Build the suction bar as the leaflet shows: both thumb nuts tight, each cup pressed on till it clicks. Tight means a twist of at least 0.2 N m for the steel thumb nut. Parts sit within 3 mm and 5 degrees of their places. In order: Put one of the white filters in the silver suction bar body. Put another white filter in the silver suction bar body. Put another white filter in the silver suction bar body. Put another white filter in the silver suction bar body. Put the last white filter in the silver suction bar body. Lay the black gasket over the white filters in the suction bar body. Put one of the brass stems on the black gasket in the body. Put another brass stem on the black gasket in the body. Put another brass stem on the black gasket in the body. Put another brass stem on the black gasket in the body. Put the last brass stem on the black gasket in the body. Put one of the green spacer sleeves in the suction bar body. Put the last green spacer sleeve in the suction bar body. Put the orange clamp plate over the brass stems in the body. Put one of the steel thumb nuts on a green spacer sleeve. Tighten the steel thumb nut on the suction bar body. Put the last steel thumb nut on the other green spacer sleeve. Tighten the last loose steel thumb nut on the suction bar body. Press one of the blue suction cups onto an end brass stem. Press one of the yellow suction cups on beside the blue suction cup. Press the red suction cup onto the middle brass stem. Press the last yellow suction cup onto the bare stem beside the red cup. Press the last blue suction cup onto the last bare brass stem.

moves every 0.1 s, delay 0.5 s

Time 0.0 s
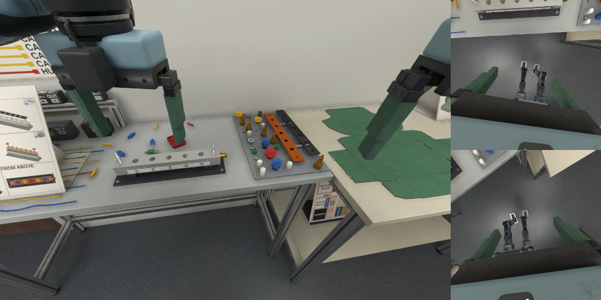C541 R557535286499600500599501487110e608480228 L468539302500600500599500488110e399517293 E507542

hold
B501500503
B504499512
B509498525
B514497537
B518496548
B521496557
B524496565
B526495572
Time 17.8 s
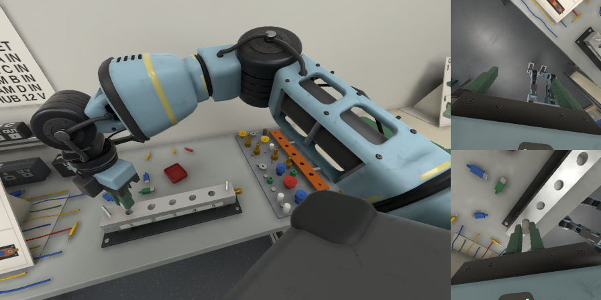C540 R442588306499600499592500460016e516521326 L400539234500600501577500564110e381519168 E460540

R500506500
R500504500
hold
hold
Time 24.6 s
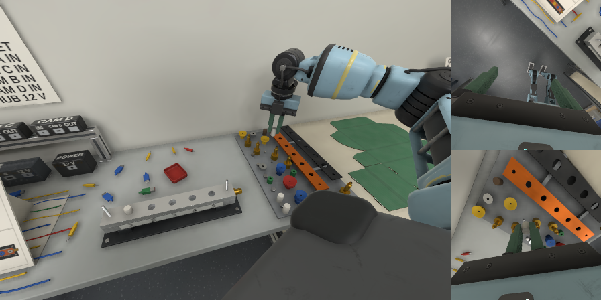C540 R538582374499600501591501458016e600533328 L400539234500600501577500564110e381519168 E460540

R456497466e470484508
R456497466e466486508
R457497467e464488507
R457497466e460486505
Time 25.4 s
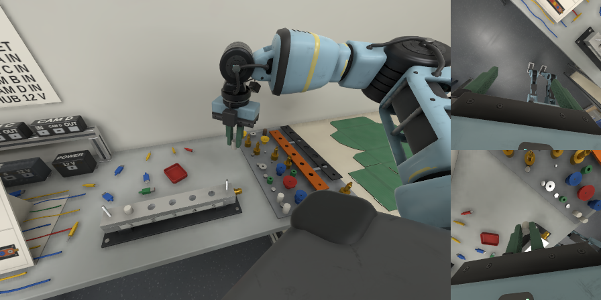C540 R502577345500600500590500457016e576522336 L400539234500600500577500564110e381519168 E460540

R456497466500501500500e452488492
R456498466e452491490
R458502468e454496489
R465513473e460503490
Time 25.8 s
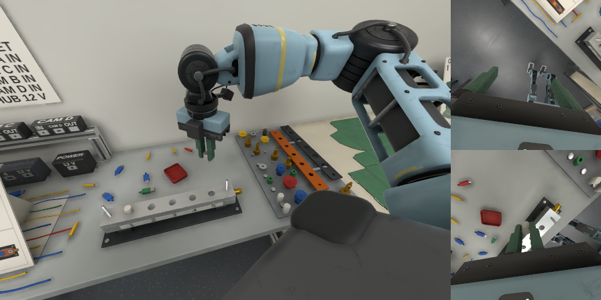C540 R485576332500600500590500456016e562518337 L400540234500600500577500564110e381519168 E460540

R473524479e468509493
R485527488e480511497
R495523496
R500516500
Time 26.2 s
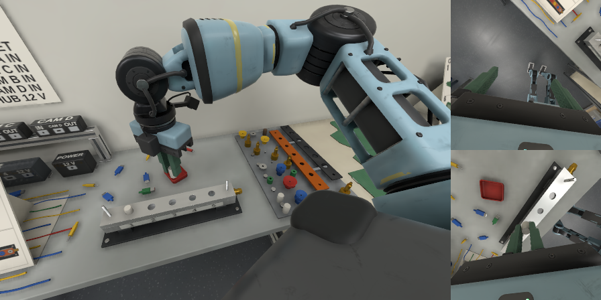C540 R464575316500600500589500455016e537514332 L400540234500600501577500564110e381519168 E460540

R501509501
hold
R500501500
R500500500
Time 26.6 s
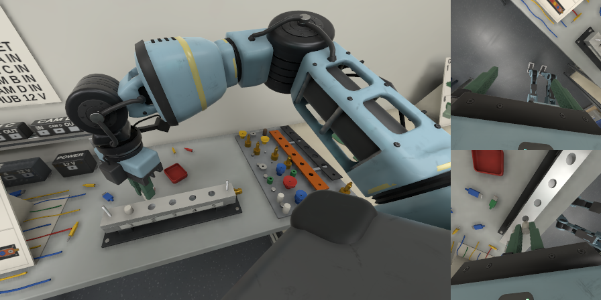C540 R454583309500600500589500455016e528517330 L400540234500600501577500564110e381519168 E460540

hold
hold
R500504500499500500500
R499507500
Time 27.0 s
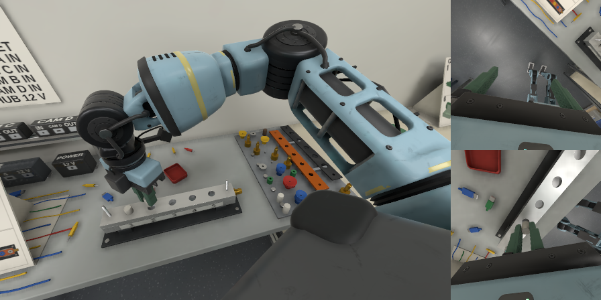C540 R454588309500600500589500455016e527519331 L400540234500600501577500564110e381519168 E460540

R499507500
R500506500
R500506500
R500507500
R500507500
R500507499
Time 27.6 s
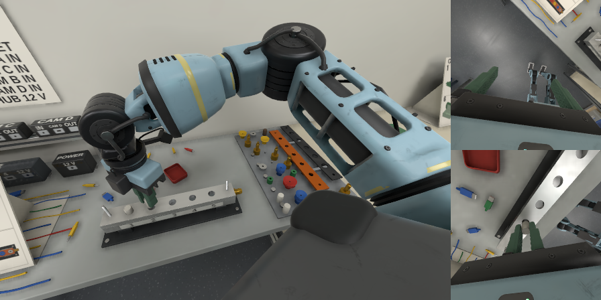C540 R454590309500600499589500455016e527520331 L400540234500600501577500564110e381519168 E460540

hold
R500501500
hold
hold
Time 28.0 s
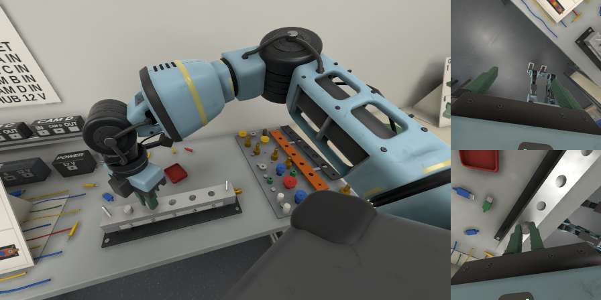C540 R454592309500600499589500455016e526521332 L400540234500600501577500564110e381519168 E460540

R500501500500500500515
R500501500500500500511
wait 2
R500491500
R500476500
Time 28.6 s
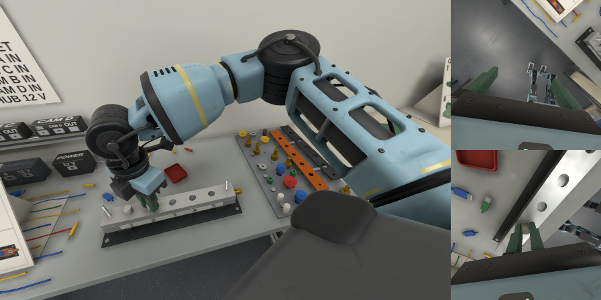C540 R454594308500600499589500455016e526522332 L400540234500600501577500564110e381519168 E460540

R506465501
R517462503e522478500
R532470505
R545484507
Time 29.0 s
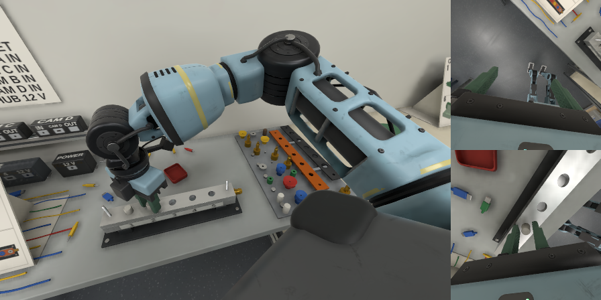C540 R454594308500600499589500455027e526522332 L400540234500600501577500564110e381519168 E460540

R553496509500501500500
R555501509
R555502509e556505505
R555502508e556505500
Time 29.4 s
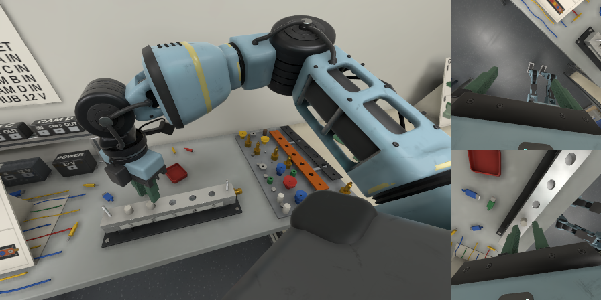C540 R458581309499600499589500455027e531516331 L400540234500600501577499564110e381519168 E460540

R555502508
R555503509
R555502509
R555503508e558530487
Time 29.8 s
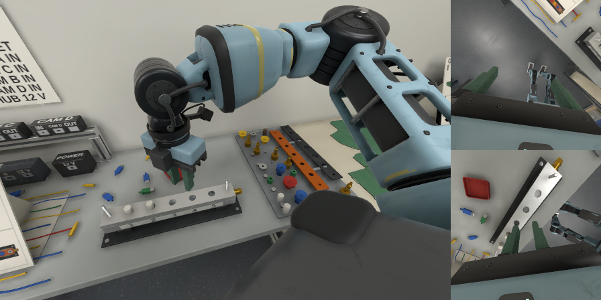C540 R479577312499600500589501454027e553515335 L400539234500600501577499564110e381519168 E460540

R554506508
R554510509
R549517508
R541527507
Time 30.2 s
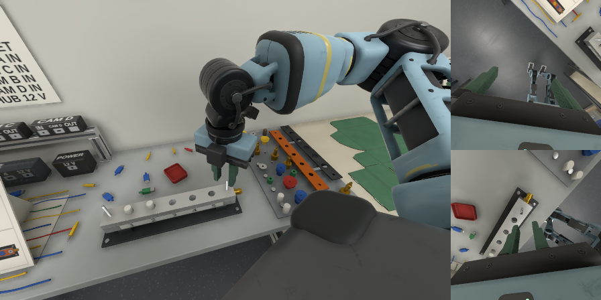C540 R502578316499600500589501454027e578520334 L400540234500600501577499564110e381519168 E460540

R528531505
R514529502
R503521500
R500512500
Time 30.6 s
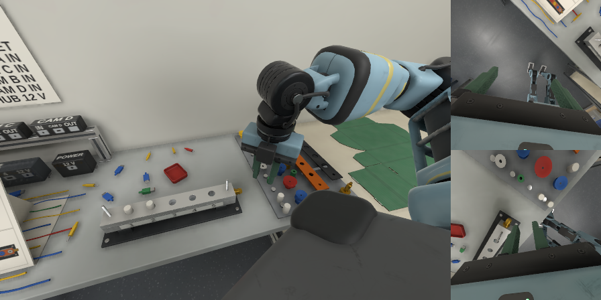C540 R525581319499600500589501454027e603533326 L400539234500600501577499564110e381519168 E460540

R500505500
hold
hold
hold
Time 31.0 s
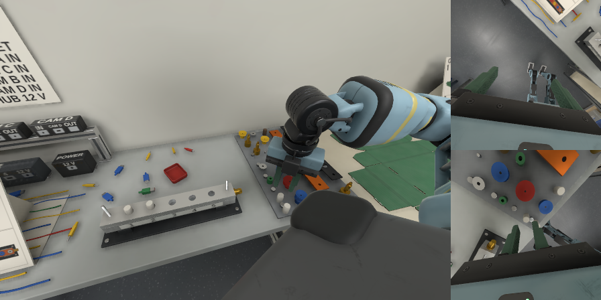C540 R538594321499600500589501454027e615544317 L400539234500600501577500564110e381519168 E460540

R500509501501500500500
R500517501
R501519500
R501515500
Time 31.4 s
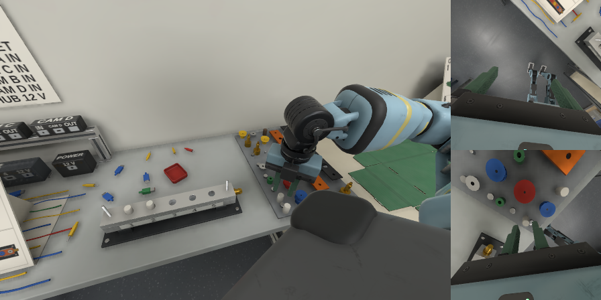C540 R538596321499600500589500454027e615544317 L400539234500600501577500564110e381519168 E460540

R500510500
hold
R500501500
R500500500500500500482
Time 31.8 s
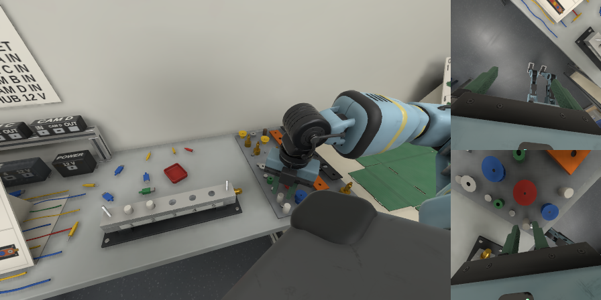C540 R538602322500600501589501454027e615545317 L400539234500600501577500564110e381519168 E460540

hold
hold
hold
hold
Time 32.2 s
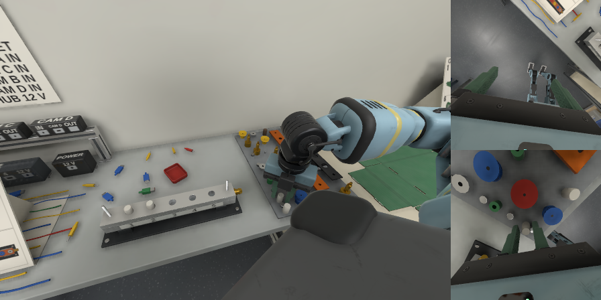C540 R538604322500600501589501454027e615545317 L400539234500600501577500564110e381519168 E460540

hold
R500486500
R499472502
R497462511
R492458521
R482461524
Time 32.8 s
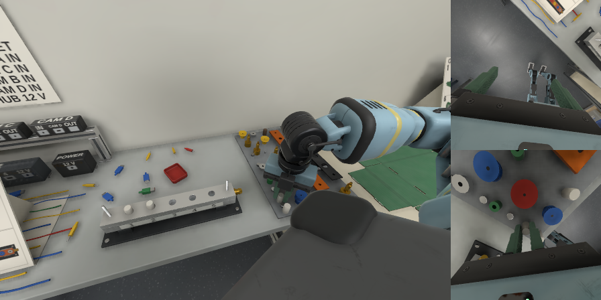C540 R538604322500600501589501454016e615545317 L400539234500600501577500564110e381519168 E460540

R471468520e470474522
R459479506e462468524
R451488493e455469524
R448493486
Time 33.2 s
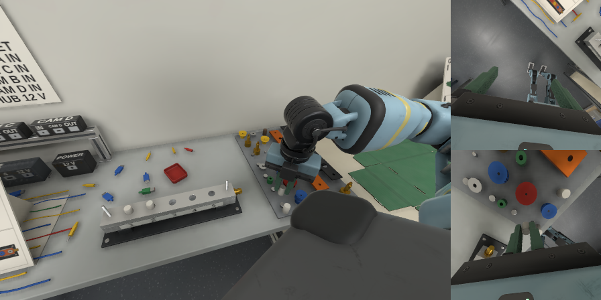C540 R538594324499600501589501454016e615544317 L400539234500600501577500564110e381519168 E460540

R447494484
R448496482
R448496482499499501500e445481510
R447496483e445482506
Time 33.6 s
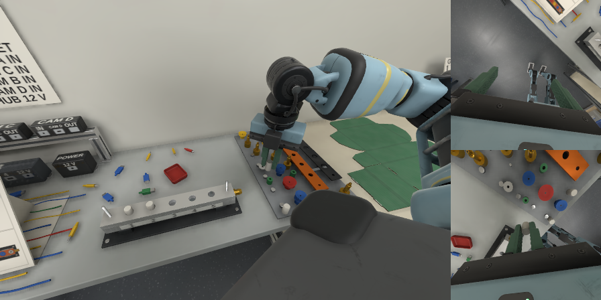C540 R523580330500600500589500454016e597530329 L400540234500600500577500564110e381520168 E460540

R448495484e445486502
R448497483e444490499
R449500483e446493496
R456511485e453501496
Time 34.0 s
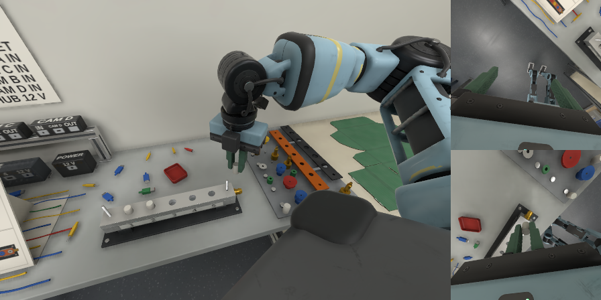C540 R501577323500600500589500454016e574521336 L400539234500600500577500564110e381519168 E460540

R467523489e464508497
R482527494e480511500
R495524498e493510502
R500516500
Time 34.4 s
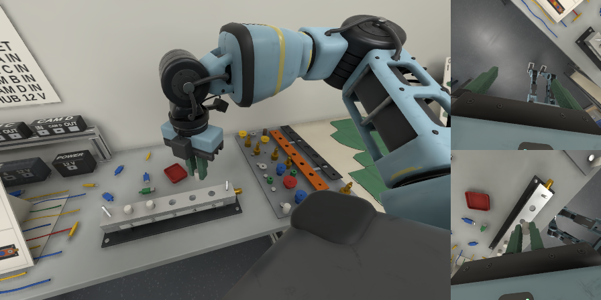C540 R481576317500600499589500455016e556517336 L400540234500600500577500564110e381519168 E460540

R501509501
R500504501
hold
hold
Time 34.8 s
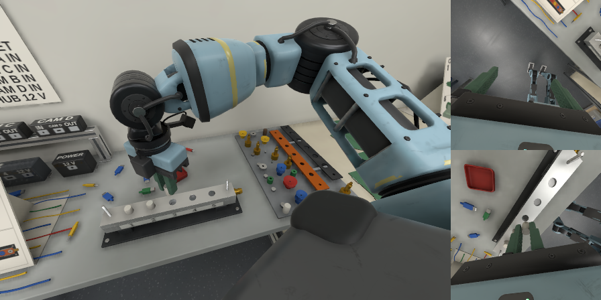C540 R466583312500600499589500455016e540519335 L400540234500600500577500564110e381519168 E460540

hold
hold
R501504500
R501508500500500499500
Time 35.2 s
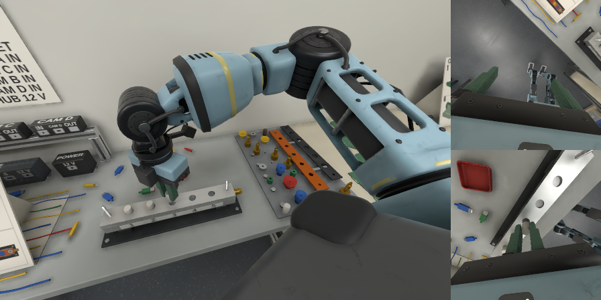C540 R466588312499600499589500455016e539521336 L400540234500600501577500564110e381519168 E460540

R501508500
R500506500
R500506500
R500507500
R500507499
R500506499
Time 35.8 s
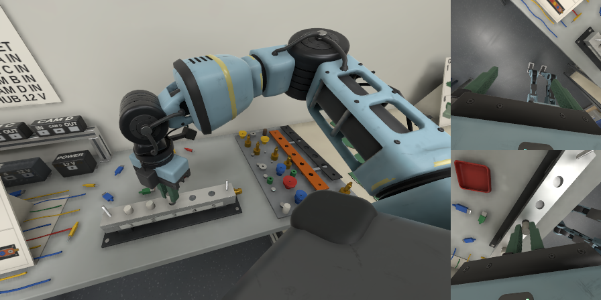C540 R466590312500600499589500455016e539522336 L400540234500600501577500564110e381519168 E460540

R500504499
hold
R500501500
hold
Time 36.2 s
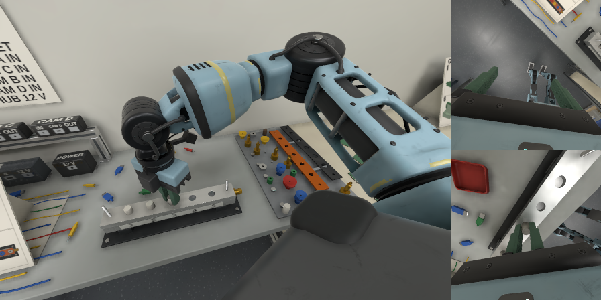C540 R467593312500600499589500455016e538523336 L400540234500600501577500564110e381519168 E460540

R500501500500500500515
R500501500500500500511
hold
R500500500
R500497500
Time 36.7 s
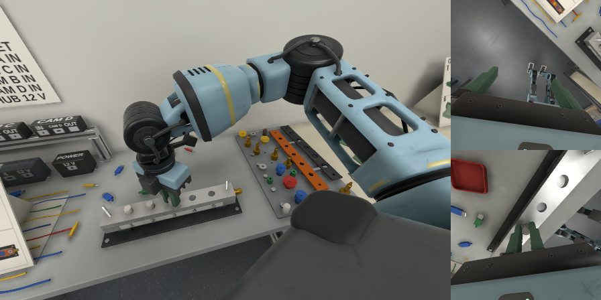C540 R466594312500600500589500455016e538524336 L400540234500600501577500564110e381519168 E460540

R500484500
R502469501
R511462501499501501500e517482498
R524464502499502501500e529482499
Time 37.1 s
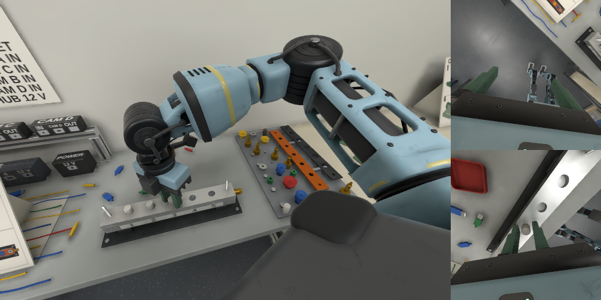C540 R466594312500600500589500455027e538524336 L400540234500600501577500564110e381519168 E460540

R539476505499502501500e543490502
R550491506498502500500
R555499506498503500500
R555501506498503501500
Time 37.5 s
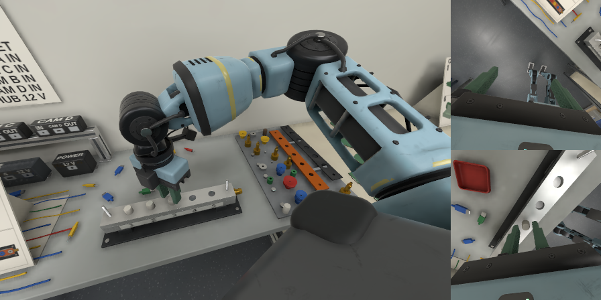C540 R467586312500600500589500455027e542520336 L400540234500600501577500564110e381519168 E460540

R555502506498503501500
R555502506498503500500e562516489
R555502506498502500500
R556502506498502500500
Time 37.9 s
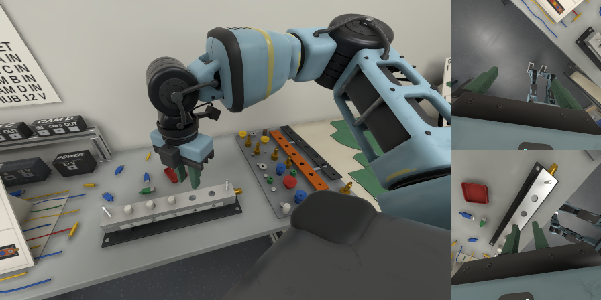C540 R482577314498600498588500453027e557518336 L400539234500600501577499564110e381519168 E460540

R555502506499503501500
R555502506499503501500
R555503506498503500500
R555504506498503500500
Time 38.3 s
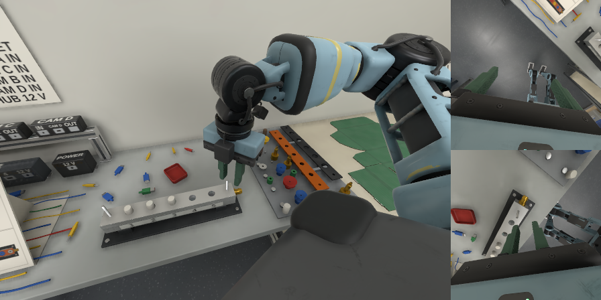C540 R505578316496600495586501449027e583524334 L400540234500600501577499564110e381519168 E460540

R555507507499502500500
R553513507499502500500e536528452
R546523505499502500500e530522452
R536531504499502500500e522514458
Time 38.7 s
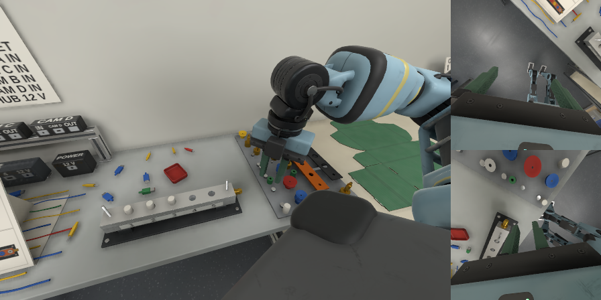C540 R529579318494600494584502445027e608537323 L400539234500600501577499564110e381519168 E460540

R520531502e514504472
R507526501
R501516501
R500507501
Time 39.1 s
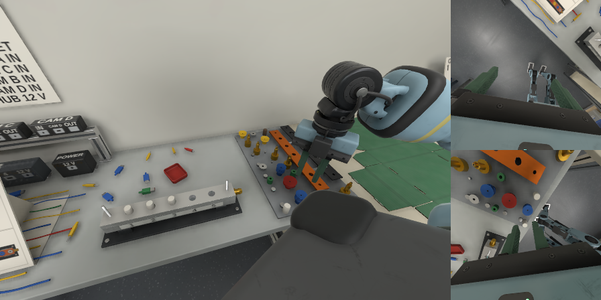C540 R552582321492599492582502442027e626551303 L400539234500600501577499564110e381519168 E460540

R500503500
hold
hold
hold
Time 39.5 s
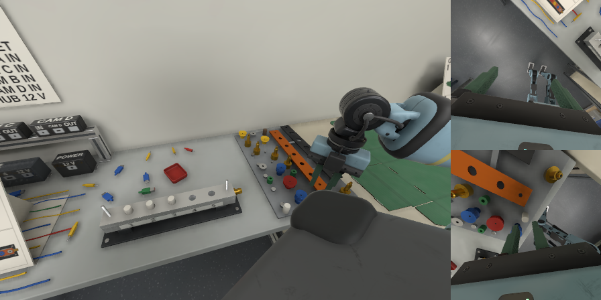C540 R562595322492599491581501441027e633554290 L400539234500600501577500564110e381519168 E460540

R500508500
R500516499
R501517499
R501514500
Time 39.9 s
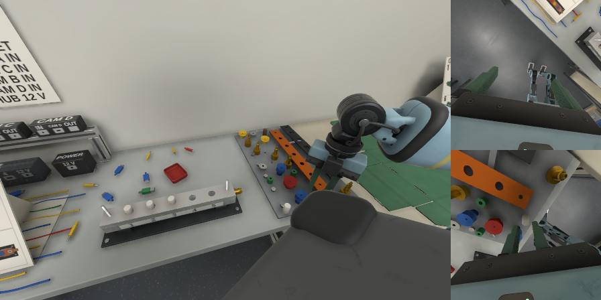C540 R562596322492599491581501441027e633554290 L400539234500600501577500564110e381519168 E460540

R500509500
R499504500
hold
hold
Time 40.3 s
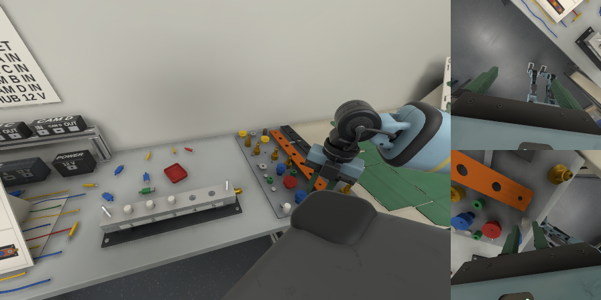C540 R562600322492599491581501441027e633554290 L400539234500600501577500564110e381519168 E460540

R500500500499500499482
hold
R500500500500500500500
hold
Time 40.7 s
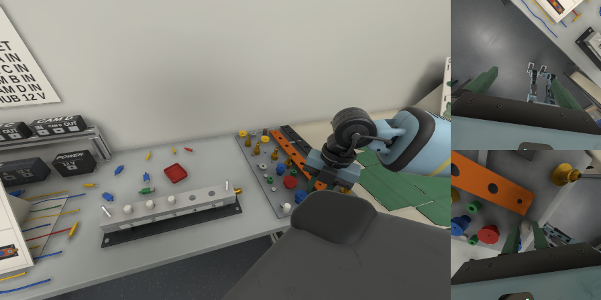C540 R562604322492599491581501441027e634553289 L400539234500600501577500564110e381519168 E460540

hold
hold
R500487500
R500472502e498503504
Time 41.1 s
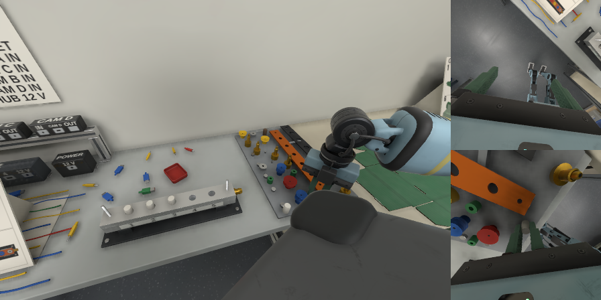C540 R562604322493599490581500441016e633553290 L400539234500600500577500564110e381519168 E460540

R501460508e494501511
R498454514e492496519
R484460513500499500500
R468470509500497500500
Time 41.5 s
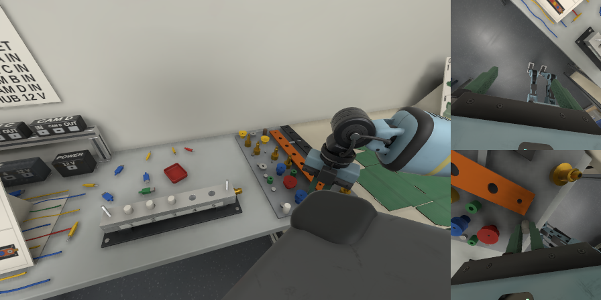C540 R562603322493599490581500441016e633553289 L400539234500600501577500564110e381519168 E460540

R456481502499497499500
R449489495499498500500
R446495492500498500500
R447496491500497501500
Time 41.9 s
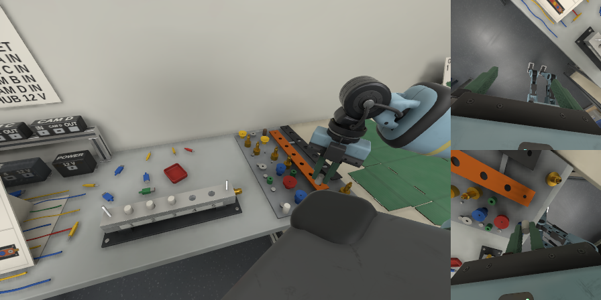C540 R560584326492599491581501441016e630552297 L400540234500600501577500564110e380519168 E460540

R446496490500497501500
R446496491500498501500e452480532
R446497491500498500500e449480529
R447497491500497500500e448481524
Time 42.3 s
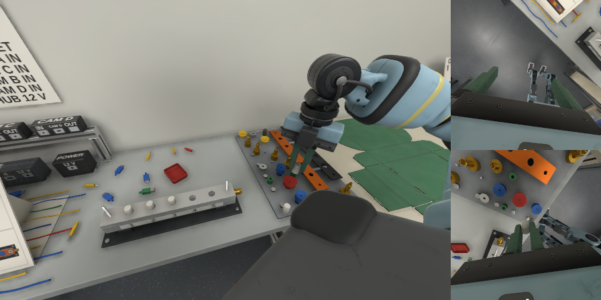C540 R542579326494599490583500444016e620545312 L400540234500600500577500564110e381519168 E460540

R447497491500497501500
R446496491500497501500
R446497491
R448501491500498501500e446491507
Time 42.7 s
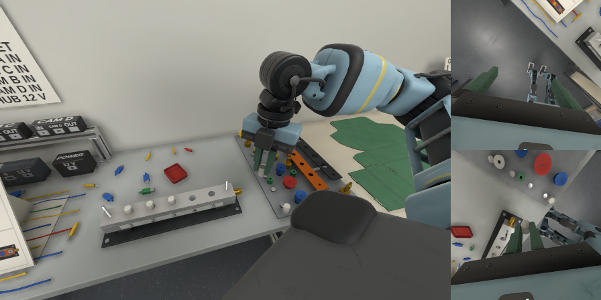C540 R516577321494599490585499448016e595534331 L400540234500600500577500564110e381519168 E460540

R456513492500498501500e455497504
R467523494e467505503
R482526498e482509502
R495524500
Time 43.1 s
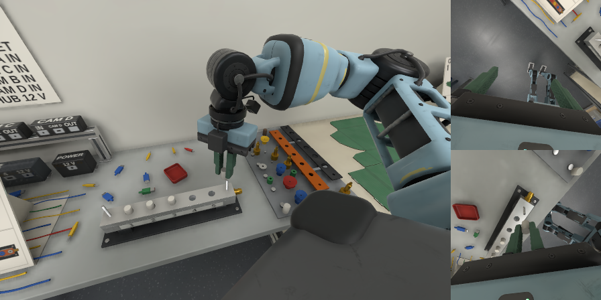C540 R496575318495599489587499451016e578529337 L400539234500600500577500564110e381519168 E460540

R501516501
R501508501
R501504500
R500502500
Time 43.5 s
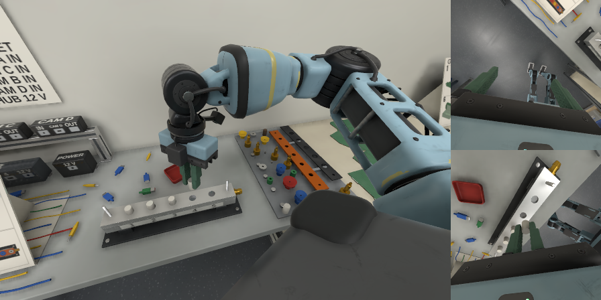C540 R478583315495599489588499453016e556529340 L400540234500600501577500564110e381519168 E460540

hold
hold
hold
R500504500
